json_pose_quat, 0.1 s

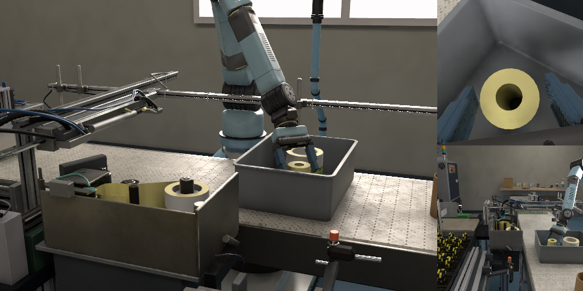R 703 353 104, 51 42 -75, 63 -77 0, 84. Camera 2066 655 580, -89 -36 -28, -37 93 -1
{"arm": {"position": [0.703, 0.353, 0.104], "rotation": [0.119, -0.881, -0.315, -0.332], "gripper": 0.084}}

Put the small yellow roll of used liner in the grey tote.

{"arm": {"position": [0.699, 0.351, 0.124], "rotation": [0.119, -0.880, -0.316, -0.333]}}
